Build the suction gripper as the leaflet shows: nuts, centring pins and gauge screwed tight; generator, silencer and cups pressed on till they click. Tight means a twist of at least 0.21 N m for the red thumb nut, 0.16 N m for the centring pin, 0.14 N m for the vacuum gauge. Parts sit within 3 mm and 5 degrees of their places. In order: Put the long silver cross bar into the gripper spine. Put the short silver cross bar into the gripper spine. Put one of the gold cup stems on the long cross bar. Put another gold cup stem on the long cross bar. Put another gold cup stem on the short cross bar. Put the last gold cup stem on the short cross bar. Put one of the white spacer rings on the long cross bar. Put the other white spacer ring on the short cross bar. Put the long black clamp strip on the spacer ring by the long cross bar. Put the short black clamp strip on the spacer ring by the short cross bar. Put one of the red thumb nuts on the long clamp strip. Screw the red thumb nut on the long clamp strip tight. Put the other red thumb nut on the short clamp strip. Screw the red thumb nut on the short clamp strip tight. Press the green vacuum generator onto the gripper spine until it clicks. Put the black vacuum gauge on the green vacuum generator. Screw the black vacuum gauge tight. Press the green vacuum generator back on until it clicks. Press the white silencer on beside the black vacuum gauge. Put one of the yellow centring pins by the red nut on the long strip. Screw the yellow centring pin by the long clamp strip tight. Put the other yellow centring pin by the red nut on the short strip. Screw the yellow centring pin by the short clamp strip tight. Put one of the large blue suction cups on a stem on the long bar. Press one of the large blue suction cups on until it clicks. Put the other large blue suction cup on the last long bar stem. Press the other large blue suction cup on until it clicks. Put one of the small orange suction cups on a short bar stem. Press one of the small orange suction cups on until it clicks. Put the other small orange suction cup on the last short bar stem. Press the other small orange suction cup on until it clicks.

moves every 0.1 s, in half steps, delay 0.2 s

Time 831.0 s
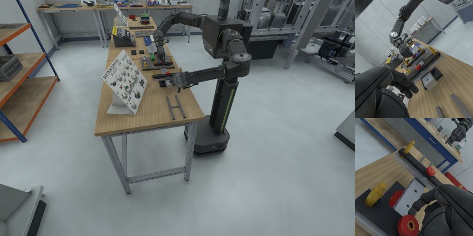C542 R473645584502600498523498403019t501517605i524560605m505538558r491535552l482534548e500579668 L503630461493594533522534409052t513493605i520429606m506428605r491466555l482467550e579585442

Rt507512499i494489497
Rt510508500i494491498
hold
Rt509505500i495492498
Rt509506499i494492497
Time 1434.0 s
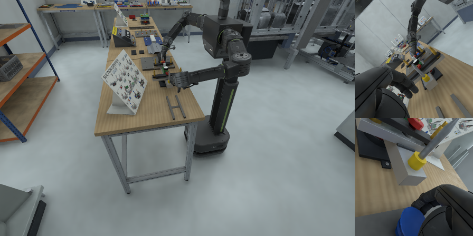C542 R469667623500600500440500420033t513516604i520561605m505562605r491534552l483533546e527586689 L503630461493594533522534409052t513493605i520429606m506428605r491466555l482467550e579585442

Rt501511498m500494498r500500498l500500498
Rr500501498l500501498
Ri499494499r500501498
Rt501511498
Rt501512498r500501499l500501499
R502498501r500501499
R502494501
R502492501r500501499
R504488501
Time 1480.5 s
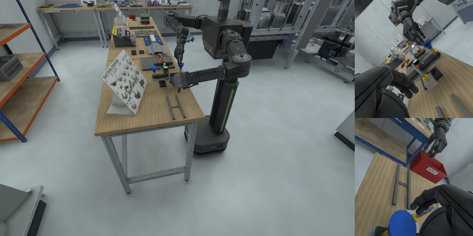C542 R509627543500600499478499402053t513506604i520572605m505573605r492534555l482533550e486577636 L503630461493594533522534409052t513493605i520429606m506428605r491466555l482467550e579586442

Rt500505500i500495500m500495500
Rt500505500i500495500m500495500
Rt500504500i500495500m500495500
Rt500504500i500495500m500495499
Rt500504500i500496500m500495500
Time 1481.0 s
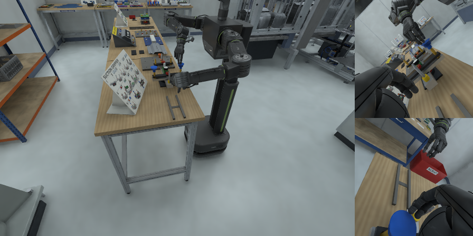C542 R509627543500600499478499402038t513514604i520564605m505566605r492534555l482533550e486577636 L503630461493594533522534409052t513493605i520429606m506428605r491466555l482467550e579586442

Ri500496500m500495500
Rt500504500i500496500m500496500
Ri500496500m500495500
Rt500504500i500496500m500495500
Rt500504500i500496500m500495500
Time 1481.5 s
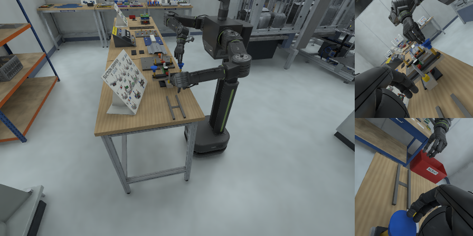C542 R509627543500600499478499402026t513519604i520557605m505559605r492534555l482533550e486577636 L503630461493594533522534409052t513493605i520429606m506428605r491466555l482467550e579586442

Rt500504500i500496500m500495500
Rt500504500i500496500m500495500
Rt500504500i500496500m500495500
Rt500504500i500496500m500495500
Rt500504500i500496500m500496500
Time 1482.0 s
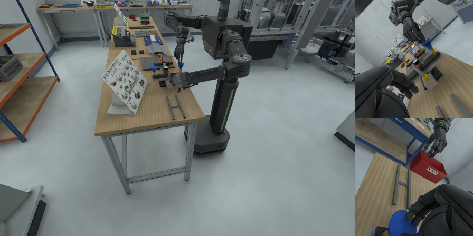C542 R509627543500600499478499402014t513524604i520551605m505551605r492534555l482533550e486577636 L503630461493594533522534409052t513493605i520429606m506428605r491466555l482467550e579586442

Rt500504500i500496500
Rt500504500
Rt500504500
Rt500502499m500498499
Rt499500500m500499500
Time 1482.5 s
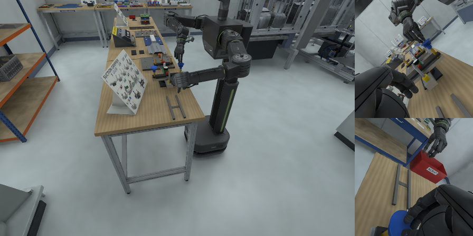C542 R509627543500600499478499402004t513530604i520547605m505547605r492534555l482533550e486577636 L503630461493594533522534409052t513493605i520429606m506428605r491466555l482467550e579586442

Rt500502499i500499499m500499499
Rt500509497i499496498m500496498r500500498l500500498
Rt502515495i499493498m499493497l501500498
Rt502515494i499493498m499493497r500500497
R502502504l501500498
Rt499495503i500503501m501504502r500500502l500500502
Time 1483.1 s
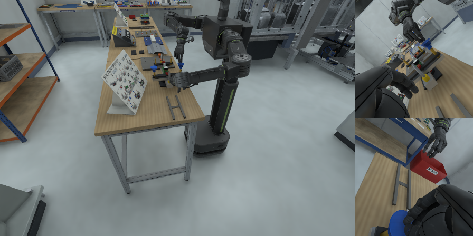C542 R509627543500600499478499402000t513538602i520544604m505542603r492534554l482533548e486577636 L503630461493594533522534409052t513493605i520429606m506428605r491466555l482467550e579586442

Rt499494503i500503501m501505502r500500502l500500502
hold
Rr500500501
hold
R502500501
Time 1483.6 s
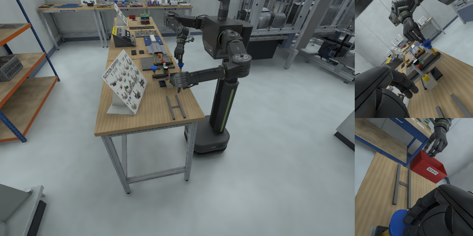C542 R509627543500600499478499402001t512532605i520546605m505547605r492533555l482533550e486578637 L503630461493594533522534409052t513493605i520429606m506428605r491466555l482467550e579586442

R502502501
hold
R500504503
R500504503
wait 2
R503502502
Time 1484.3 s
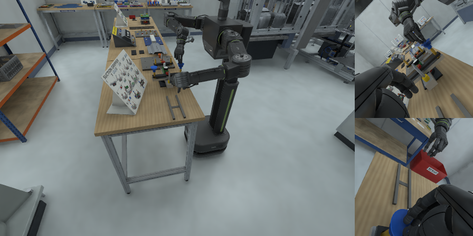C542 R509628543500600499478499402002t512532605i520546605m505547605r492533555l482533550e486578636 L503630461493594533522534409052t513493605i520429606m506428605r491466555l482467550e579586442

R503506502
R503508502
R502510501t501500499
hold
R500510503t501501499
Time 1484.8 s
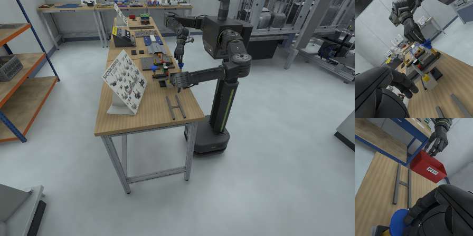C542 R509628543500600499478499402002t512532605i520546605m505546605r492533555l482533550e486579636 L503630461492594533522534409052t513493605i520429606m506428605r491466555l482467550e579586442

hold
R502510504t501500500
Rt501504499i500499500m500498500
R502510504t501509497i499496499m500496498r500500498l500500498
R502510504t502514495i499495498m499494497
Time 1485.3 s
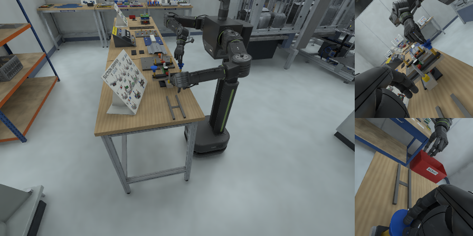C542 R509629543500600499478499402002t512531604i520545605m505546605r492533555l482533550e486579636 L503630461492594533522534409052t513493605i520429606m506428605r491466555l482467550e579586442

R502510504t500498501i501504501m500503501r500500501l500500501
Ri501506502r500500501
R502510504i501506502
Ri501506502
Rt500496501i501506502
